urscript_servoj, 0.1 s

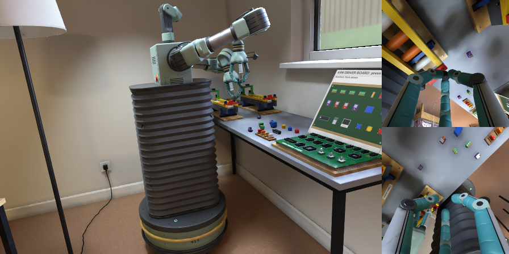R joints 114 41 -98 130 -103 102 44, 359 -161 969, 0 0 -100, -98 -20 0, 29, tips 0 -22 146, 20 11 147, -20 11 146. L joints 79 13 -80 122 -145 117 61, 383 -39 868, 14 -17 -98, 99 -8 15, 11, tips 0 14 146, 11 -7 145, -12 -7 146. Torso joints 286. Base. Camera -253 -1479 1093, 23 94 -24, 96 -26 -10
servoj([1.9865, 0.7221, -1.7177, 2.2773, -1.8030, 1.7722, 0.7610]) # right
rq_move(202) # right
set_thumb([0.000, -0.022, 0.146]) # right
set_index([0.020, 0.011, 0.147]) # right
set_middle([-0.020, 0.011, 0.146]) # right
servoj([1.3740, 0.2301, -1.3933, 2.1251, -2.5372, 2.0365, 1.0683]) # left
rq_move(235) # left
set_thumb([0.000, 0.014, 0.146]) # left
set_index([0.011, -0.007, 0.145]) # left
set_middle([-0.012, -0.007, 0.146]) # left
set_torso([0.286])
set_base([0.000, 0.000, 0.0000])

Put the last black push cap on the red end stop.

set_thumb([0.000, -0.023, 0.146]) # right
set_index([0.020, 0.011, 0.146]) # right
set_middle([-0.020, 0.012, 0.146]) # right
servoj([1.3717, 0.2239, -1.4061, 2.1220, -2.5473, 2.0366, 1.0718]) # left
rq_move(255) # left
set_thumb([0.000, 0.008, 0.143]) # left
set_index([0.004, -0.002, 0.141]) # left
set_middle([-0.004, -0.002, 0.141]) # left
